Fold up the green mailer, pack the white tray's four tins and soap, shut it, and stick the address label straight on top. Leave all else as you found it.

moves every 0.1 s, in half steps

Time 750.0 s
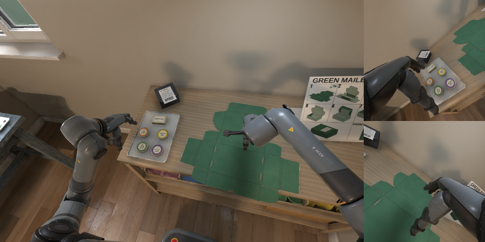C556 R541674346500600500527500596096t517487622i529606624m506607625r482607621e583625247 L424655344500600500473500404096t517513622i529394623m506393625r482393621e374678287

hold
R500496500 L500496500
R500484500e500486500 L500484500e500486500
R500470500e500468500 L500470500e499470498
R499458498e500458500 L499458498e500458500
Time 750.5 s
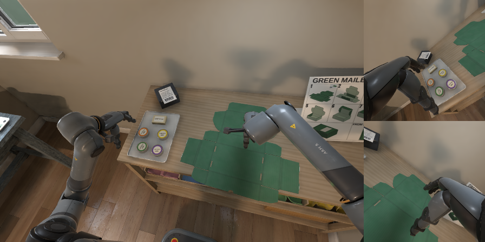C556 R541669346500600500527500596096t517487622i529606624m506607625r482607621e583622247 L424650344500600499473500404096t517513622i529394623m506393625r482393621e374674287

R499450498e500456500 L499450498e502454508
R500450500e500456500 L500450500e502454508
R501456502e500458500 L500456500e501458502
R500458500e500458500 L500458500e498458501
R499460498e500460500 L500460500e500460500
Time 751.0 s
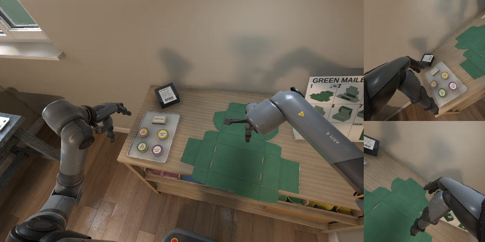C556 R541656346500600500527500596096t517487622i529606624m506607625r482607621e583610247 L424637344500600500473500404096t517513622i529394623m506393625r482393621e374662288

R499462498e500460500 L500462500e501462497
R500462500e500460500 L500462500e499460498
R500458500e500458500 L500458500e500458500
R500458500e500458500 L500458500e500458500
R500462500e500460500 L500462500e499460496
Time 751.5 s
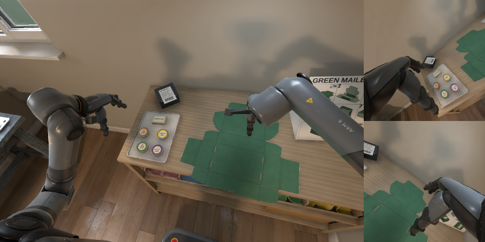C556 R541645346500600500527500596096t517487622i529606624m506607625r482607621e583598247 L424626345500600500473500404096t517513622i529394623m506393625r482393621e374651288

R500474500e500466500 L499474498e496466489
R500488500 L499488498e497482490
hold
hold
hold
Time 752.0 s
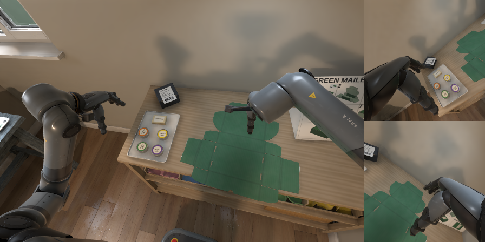C556 R541643346500600500527500596096t517487622i529606623m506607625r482607621e583594247 L424624344500600499473500404096t517513622i529394623m506393625r482393621e373647287

hold
hold
B507500492
B521500477
R504504505 L504502507 B535499461
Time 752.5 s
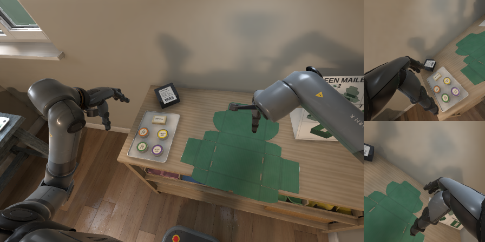C556 R547641347500600501531499595096t517487622i529606623m506607625r482607621e585594248 L430623350501600500469501405096t517513622i529394623m506393625r482393621e377647293

R510508511 B544498451
R512508508 L511504513 B545498450
B538498460
B524499476
R490490489 L488494486
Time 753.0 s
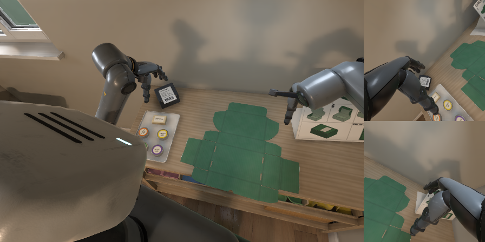C556 R574644352499600499544501590096t517487622i529606623m506607625r482607621e595594245 L459624373499600499455499411096t517513622i529394623m506393625r482393621e397646324

R484490488
hold
hold
hold
hold
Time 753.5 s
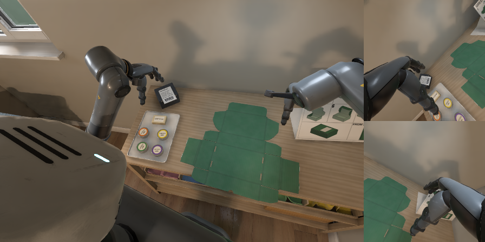C556 R571643352500600500544500590096t517487622i529606623m506607625r482607621e595594247 L456624371500600499456500410096t517513622i529394623m506393625r482393621e396647323

hold
hold
hold
hold
E500505
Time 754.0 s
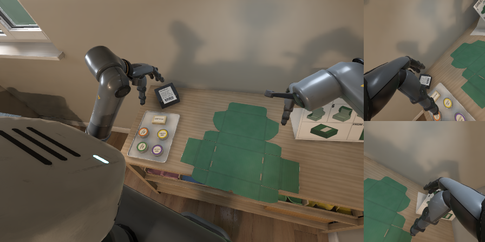C556 R571642351500600500544500590096t517487622i529606623m506607625r482607621e595594246 L456624371500600500456500410096t517513622i529394623m506393625r482393621e396646323

E500521
E499539
E499546
E499534
hold
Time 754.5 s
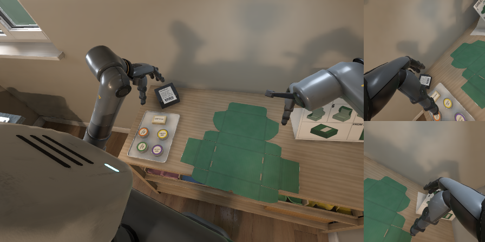C556 R571643351500600500544500590096t517487622i529606623m506607625r482607621e595594246 L456624371500600500456500410096t517513622i529394623m506393625r482393621e396646323

hold
hold
hold
hold
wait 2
Lr500502500
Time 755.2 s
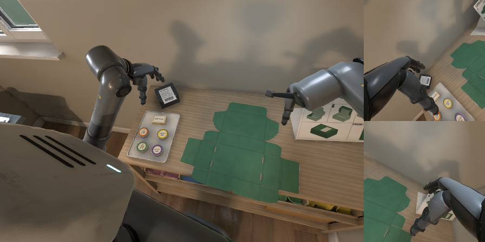C556 R571643351500600500544500590096t517487622i529606623m506607625r482607621e595594246 L456624371500600499456500410096t517513622i529394623m506393625r482393621e396646323

Lr502520501
Lr504551488
Lr505561459
Lr503542450
hold
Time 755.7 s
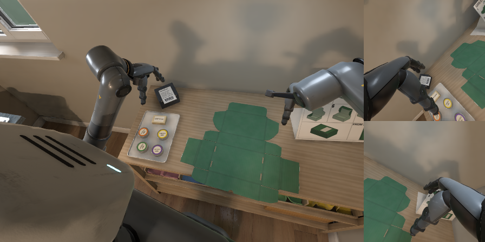C556 R571643351500600500544500590096t517487622i529606623m506607625r482607621e595594246 L456624371500600499456500410096t517513622i529394623m506393625r487460577e396646323

hold
Lr500500494
Lr500499496
R496504497499500503500 Lr500499497
R486514496498502508500
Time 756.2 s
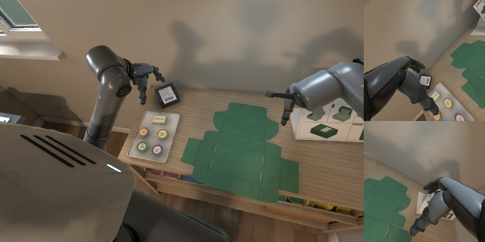C556 R571643351498600499544501590096t517487622i529606623m506607625r482607621e595594246 L456624371500600499456500410096t517513622i529394623m506393625r487460567e396646323

R473526492496506518500
R458540486495508528500
R444550480492512536500
R431558474488516545500
R418562467486520553500e492556493
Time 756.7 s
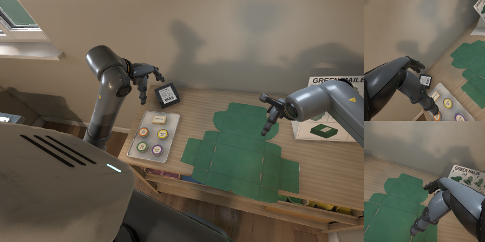C556 R555656345465594493550524583096t517487622i529606623m506607625r482607621e594601246 L456624371500600499456500410096t517513622i529394623m506393625r487460567e396646323

R409560463481526561500
R400556459475532568500
R394550455471538573500e483570477
R395540453465542578500e477576469
R396528452456546583500e471578463
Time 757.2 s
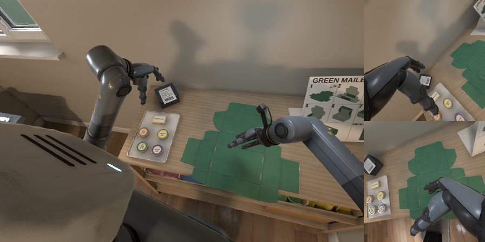C556 R525668333412548495539577551096t517487622i529606623m506607625r482607621e590619240 L456624371500600499456500410096t517513622i529394623m506393625r487460567e396646323

R403516455449552587500e465578456
R415506462443554588500e457578446
R432500466436556592500e450576436
R451496472430556593500e441570429
R469498476425554593500e434562424
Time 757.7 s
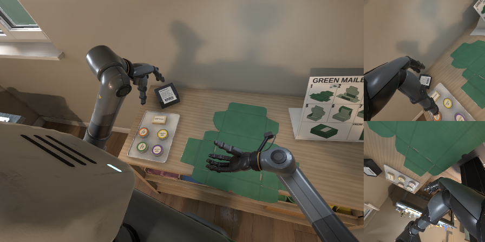C556 R506665325412476540469594488096t517487622i529606623m506607625r482607621e578640225 L456624371500600499456500410096t517513622i529394623m506393625r487460567e396646323

R487502480422554595500e427554419
R505512479421552598500e422546415
R520524478423548597500e417534415
R531536474424546598500e411524416
R536546467428542598500e408512418
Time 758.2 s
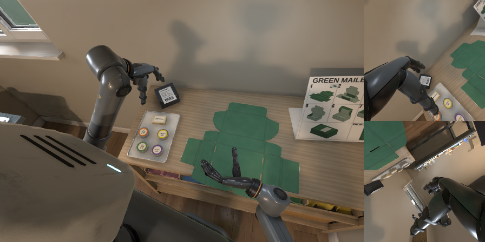C556 R512671321473476593404510475096t517487622i529606623m506607625r482607621e557651202 L456624371500600499456500410096t517513622i529394623m506393625r487460567e396646323

R540556456433540598500e408502423
R540562449438540595500e410492426
R538566441445538591500e412486434
R534566434452538588500
R530564429460536581500
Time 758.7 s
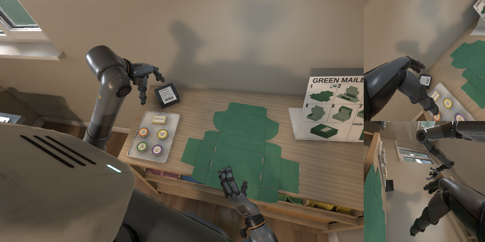C556 R525690306509525596434429525096t517487622i529606623m506607625r482607621e533648182 L456624371500600499456500410096t517513622i529394623m506393625r487460567e396647323

R523560429466534575500
R516556430473534567500
R514548433477530558500e436472471
R508540439481526549500
R505532450487522539500
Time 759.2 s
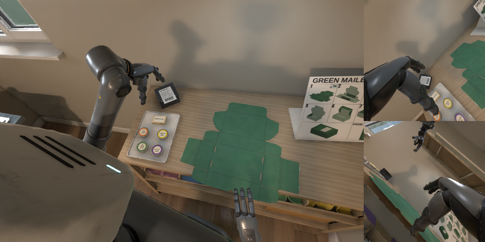C556 R529705287510554584492417555096t517487622i529606623m506607625r482607621e517640173 L456624371500600499456500410096t517513622i529394623m506393625r487460567e396647323

R503524460490518528500
R503516471493512520500
R500508484497508511500
hold
R500500500
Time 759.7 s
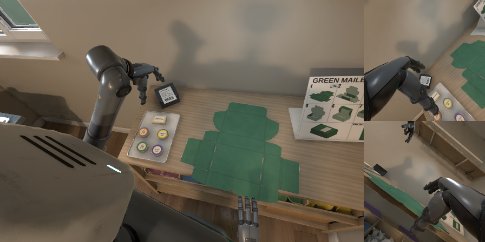C556 R529708282510558580507419558096t517487622i529606623m506607625r482607621e512637171 L456624371500600499456500410096t517513622i529394623m506393625r487460567e396647323

hold
hold
L503500501
R500500500 L511502503499502498500
L523508508500504496500
L539514513501508493500e503500501
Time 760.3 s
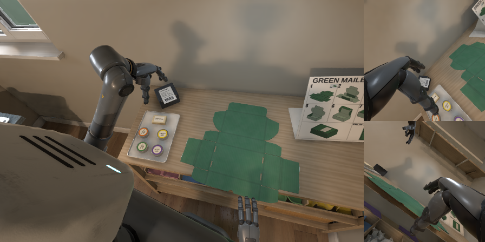C556 R529708282510558581507419558096t517487622i529606623m506607625r482607621e512637171 L460625372502600499454500411096t517513622i529394623m506393625r487460567e397647324

L558518514501512490500e505498504
L573524517502514487500e510500506
L589530518500516484500e513500507
L602538515501518481500e513500507
L613546511502520478500e514502504
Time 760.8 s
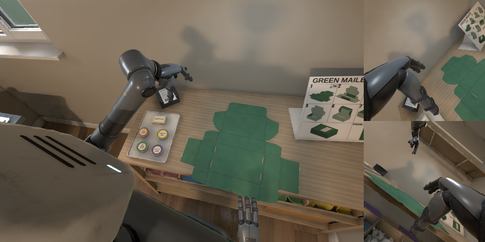C556 R529708282510558580507419558096t517487622i529606623m506607625r482607621e512637171 L483633377515599498442508419096t517513622i529394623m506393625r487460567e400646326

L620554503501522477500e516502505
L625564496501522477500e516502505
L627572486500522475500e517502507
L624580473500524475500e516502505
L618586466502524474500e516500505
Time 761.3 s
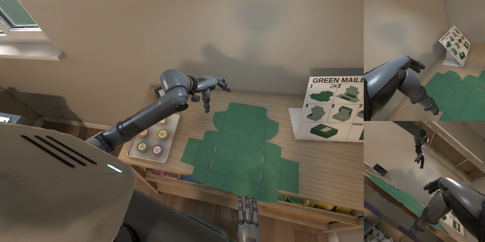C556 R529708282510559580507419558096t517487622i529606623m506607625r482607621e512637171 L518652373534594492428521433096t517513622i529394623m506393625r487460567e405646329

L607586458503526476500e515494510
L591578453508528477500e509484520
L568572454512530480500e502472529
L545574457514530483500e499466532
L525576462513530486500e499464532
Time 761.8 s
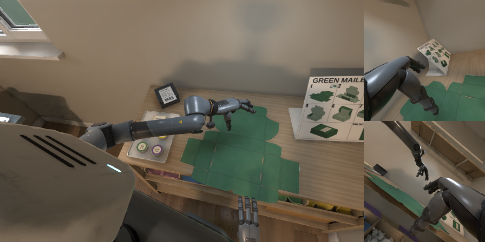C556 R529708282510558581507419558096t517487622i529606623m506607625r482607621e512637171 L538673362547588489418539457096t517513622i529394623m506393625r487460567e408640335

L504576466511530487500e497464529
L485574472509530488500e496462527
L470570478506528490500
L458562486503526494500
L452554492503524496500
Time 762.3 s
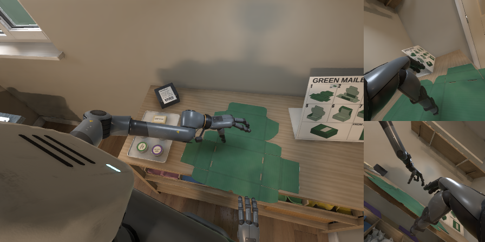C556 R529708282510558581507419558096t517487622i529606623m506607625r482607621e512637171 L532692355551584483414548482096t517513622i529394623m506393625r487460567e407631342

L449546498501522497500e497468520
L450538500499520498500e497474515
L454528500500516500500e498476513
L460520501500512500500e499480510
L469516501500508500500e499486507
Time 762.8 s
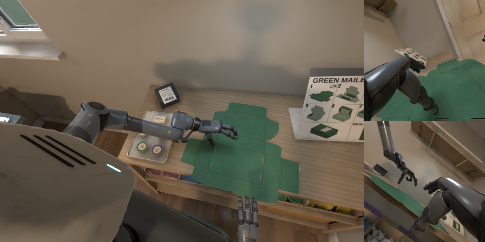C556 R529708282510558580507419558096t517487622i529606623m506607625r482607621e512637171 L519701355549584476413549495096t517513622i529394623m506393625r487460567e406624346

L480510502500506500500e500490504
hold
hold
R501504502m500499500 L500502500t500499500m500501500
R504528512t500505502i499494501m500494500r501494500 L500512500t500494502i499506501m500506500
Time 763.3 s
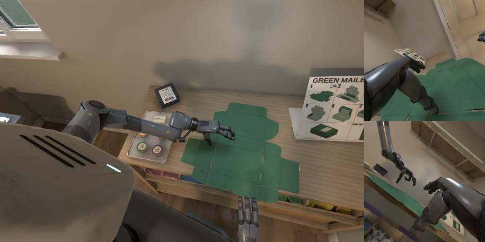C556 R530709282510558581507419558096t517487622i529606624m506606625r482607621e512637171 L517702355549584475413549497096t517513622i529394624m506394625r487460567e406623346

R509550525t500511502i499489501m500488500r501488500 L500522500t500489502i499511501m500512500
R514550542i499488501m500488500r501488500 L500528500t500486501i499511501m500512500
R517540548498500501500t500511500i499488500m500488500r501488500 L500528500t500489500i499512500m500512500
R510522531t500510500i499488500m500488500r501488500 L500518500t500491499i499512500m500512500
R503506510t500510500i499489500m500488500r501488500 Lt500489500i499511500m500512500
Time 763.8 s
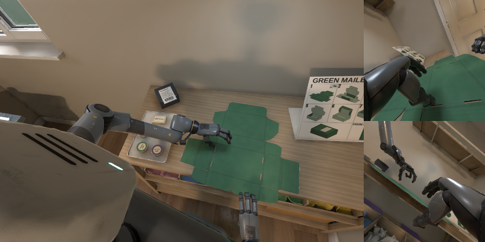C556 R533720291510559580507419558065t517504624i527585625m506587625r484586621e515647181 L517708356549584475413549496064t517495624i527414625m506413625r487460567e408626345

Rt500511500i499489500m500488500r501488500 Lt500486500i499511500m500512500
Rt500510500i499488500m500488500r501488500 Lt500488500i499512500m500512500
Rt500510500i499489500m500488500r501489500 Lt500490500i499512500m500512500
Rt500509500i499494500m500495500r500495500 Lt500491500i499506500m500505500
Ri500499500r500496500 Lt500497500i500505500m500505500
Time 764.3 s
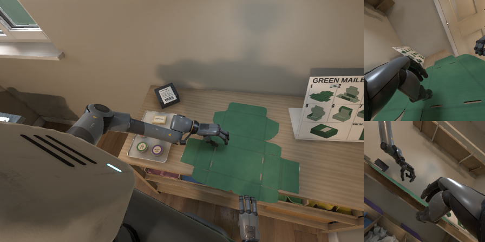C556 R533720291510559580507419558035t517519624i526571625m506571625r485571621e515647181 L517708355549584475413549497032t517478624i526430625m506429625r487460567e408626345

Rt500511498i499492498m500496499 Lt500497500
Rt500501500i500499500m500498500 Lm500501500
R502500504t500504500i500497500 Lt500492499i500505499m500504499r500500498
R511502517t501514497i500494499m500496499 Lt500498500i500501500m500501500r500500499
R518504529t500501500i500501500m500500501 Li500499500
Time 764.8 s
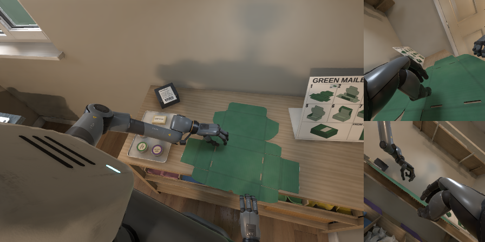C556 R534720294510559580507419558018t518532622i525564624m506567624r485569621e515648182 L517708355549584475413549497023t517473623i525434625m506433624r487460566e408626345

R518506538t499496500m500501500 Lr500500501
R515508540
R513506541t500496501
R513504536i500501500
R507502521
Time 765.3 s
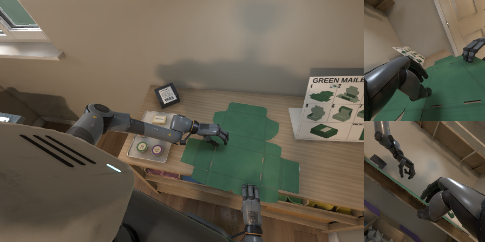C556 R538721304510559580507419558029t517524624i526569625m506569624r485569621e518654189 L517708355549584475413549497026t517474624i525432625m506432625r487460567e408626345

hold
hold
Rt500502500r500499500
Rt500506500i500496500m500495500r500495500
Rr500495500
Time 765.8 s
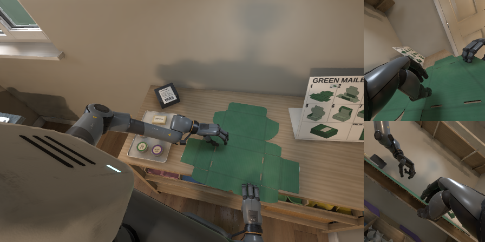C556 R538721304510559580507419559023t517527624i525567625m506567624r486567621e518654189 L517708355549584475413549497026t517474624i525432625m506432625r487460567e408626345

Rt500506500i500496500m500495500r500494500
Rt500505500i500496500m500495500r500494500
Rt500505500i500496500m500500501r500494500
Rt500505500i500495500m500501500r501494500
Rt500505498i500497499m500497499r500498499
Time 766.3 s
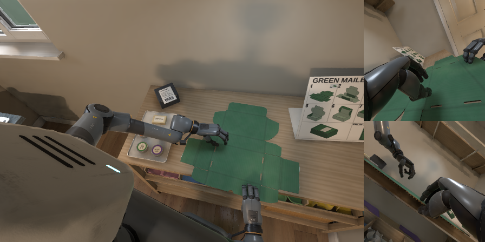C556 R538721304510559580507419558015t517533624i525563625m506565625r486560622e518654189 L517708355549584475413549497026t517474624i525432625m506432625r487460567e408626345

Rt501514495i499492497m500494498r500496498
Rt503522491i499487495m500492497r500494498
Rt503521491i499486495m500492497r500495498
Rt502515494i499486495m500491497r500494498
Rm500491496
Rt501512495i499486495
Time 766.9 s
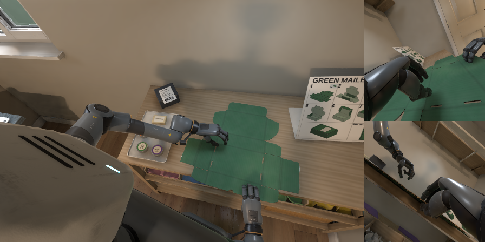C556 R538721304510557581506418557003t517542621i525561624m506562624r486559621e518654189 L517708355549584475413549497026t517474624i525432625m506432625r487460567e408626345

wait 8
Rt501511496m500491496r500494498
R506508485496498502500
R516508466
R524508453496498500500
R525508450494496501500
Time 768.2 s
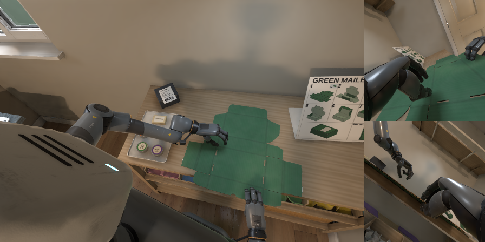C556 R541720299509557582505418557003t517542621i525561624m506562624r486558621e521652186 L517708355549584475413549497026t517474624i525432625m506432625r487460567e408626345

R523508451
R523508451496498502500
R526508452496498502500
R526508452496498502500
R518508463496498500500
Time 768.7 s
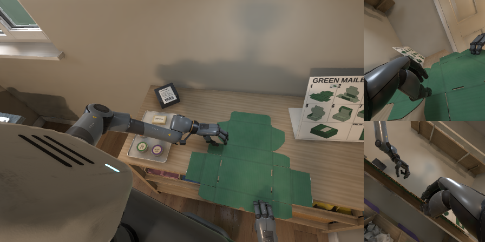C556 R547720287506557582504418557003t517541621i525560624m506561624r486558621e527647181 L517708355549584475413549497026t517474624i525432625m506432625r487460567e408626345

R508508482i499487495r500494497
hold
hold
hold
R501506497 L495514496500498500500
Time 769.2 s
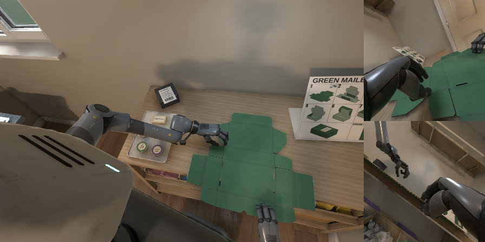C556 R548721285506557582503418557003t517541621i525560624m506561623r486557620e527647180 L517708355549584475413549497026t517474624i525432625m506432625r487460567e408626345

L491530491500496500500
L492536493500496500500
L496532497
L499530498
L502528499
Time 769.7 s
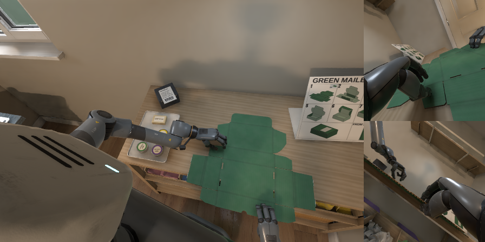C556 R548720285506557582503418557003t517541621i525560624m506561623r486557620e528646180 L516715354550583476414550495024t518473623i525432625m506432625r487460567e409632342

L500522500t499502500
Lt498506501
R502508499495500503500 L504514498t498509502
Lt497510502
Lt497512503
R501502502t502511496r500495498 Lt497513503
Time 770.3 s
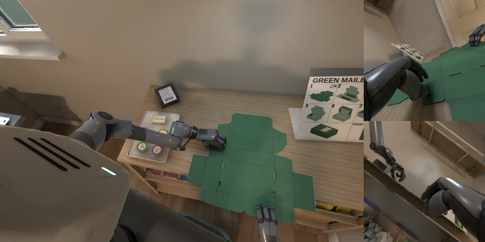C556 R548720284506557582503418557003t517541621i525560624m506561623r486557620e528646180 L515716354549584476413550495019t518468622i525432625m506432625r487460567e410633342

R504468507490500503500 Lt496514503
R508432514484500504500 Lt496515502
R510420522474502507500 Lt496516502
R511428528466502509500t501513496m500496499r500498499 Lt496517502
R511438533465500510500 Lt496517502
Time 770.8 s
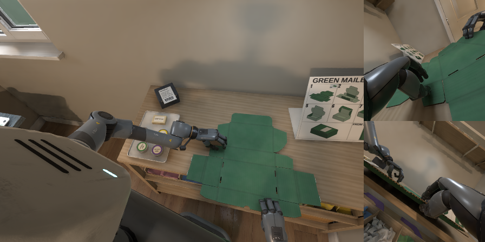C556 R549705288503571570507430571000t517540622i524557623m506557622r487555619e526637170 L516716354550584476413550495021t517470623i525432625m506432625r487460567e410632342

R512446534465500510500t502515495 Lt496518502
R512452539463500511500t503516494i499490496m500496499 L498518501t496519502
R510454543463500511500 Lt497520502
R510456547463502511500 Lt497520502
R512460551463502511500t503517494 Lt497521502
